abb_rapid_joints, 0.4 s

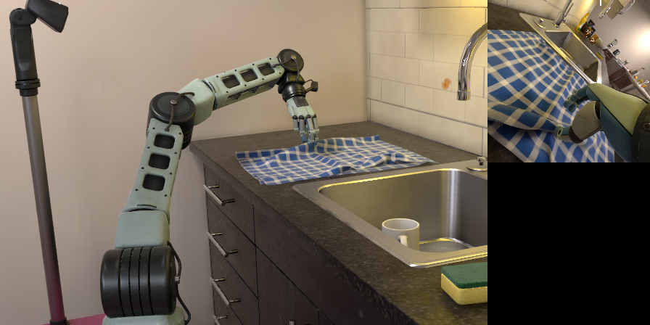R joints -73 58 -77 54 19 109 101, 795 373 956, 0 -2 -100, 1 -100 2, 36, tips 13 16 104, 20 65 106, 5 64 105, -8 34 55, -18 33 50. Camera 120 -1283 1328, 28 93 -23, 95 -30 -6
MoveAbsJ [-73.5,58.4,-76.9,53.6,19.0,109.4,100.8], vmax, fine, tool0;
g_MoveTo 35.6;
Set_thumb [12.6,16.4,104.4];
Set_index [19.9,64.7,105.7];
Set_middle [5.5,64.4,105.0];
Set_ring [-8.1,33.7,55.3];
Set_little [-18.1,32.6,50.0];

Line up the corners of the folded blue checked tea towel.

MoveAbsJ [-72.9,60.3,-76.0,54.5,20.7,108.9,104.2], vmax, fine, tool0;
g_MoveTo 38.0;
Set_thumb [12.6,13.5,104.2];
Set_index [19.8,64.9,104.9];
Set_middle [5.5,64.0,105.0];
Set_ring [-8.1,33.3,55.1];
Set_little [-17.2,32.5,50.0];
